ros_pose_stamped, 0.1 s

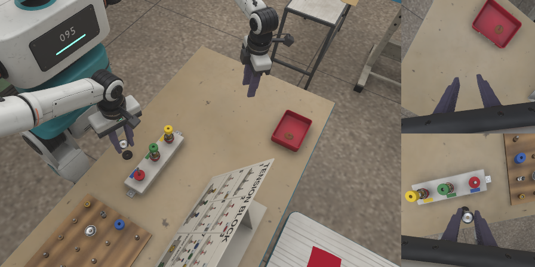R 342 -62 100, 0 -1 -100, -28 -96 1, 31. L 534 338 130, 0 0 -100, 73 -68 0, 44. Base. Camera 801 -361 915, -30 48 -83, 82 58 3
right_pose: {position: {x: 0.3422, y: -0.0619, z: 0.0996}, orientation: {x: 0.990, y: -0.140, z: 0.000, w: 0.003}}
right_gripper: {position: 0.0305}
left_pose: {position: {x: 0.5341, y: 0.3381, z: 0.1297}, orientation: {x: -0.916, y: -0.401, z: 0.000, w: 0.000}}
left_gripper: {position: 0.0439}
base: {forward: 0.0000, left: 0.0000, turn_left: 0.000}

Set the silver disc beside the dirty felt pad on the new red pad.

right_pose: {position: {x: 0.3519, y: -0.0646, z: 0.1020}, orientation: {x: 0.997, y: -0.071, z: 0.001, w: 0.002}}
right_gripper: {position: 0.0256}
left_pose: {position: {x: 0.5343, y: 0.3379, z: 0.1298}, orientation: {x: -0.916, y: -0.401, z: 0.000, w: 0.000}}
